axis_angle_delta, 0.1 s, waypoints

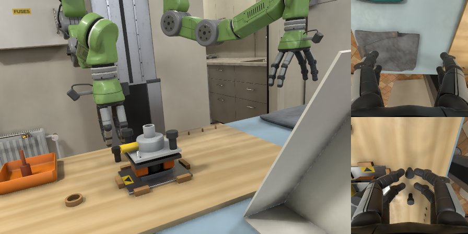R 444 -189 78, 0 0 -100, -100 1 0, 18, tips 18 -17 146, 18 17 146, -18 17 146, -18 -17 147. L 478 386 153, 0 0 -100, 0 -100 0, 126, tips 18 74 147, 18 -74 147, -18 -74 147, -18 74 147. Base. Camera 1091 -290 280, -89 38 -25, 41 91 -9

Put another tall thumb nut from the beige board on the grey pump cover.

right position: 0.0 0.0 -1.8; rotation: 0.15 -0.38 -0.91 0.5; gripper: 1.8; thumb: 0.0 0.0 0.0; index: 0.0 0.0 0.0; middle: 0.0 0.0 0.0; ring: 0.0 0.0 0.0
left position: 0.0 0.0 0.0; rotation: 0.28 -0.92 0.26 0.1
base: 0.0 0.0 0.0
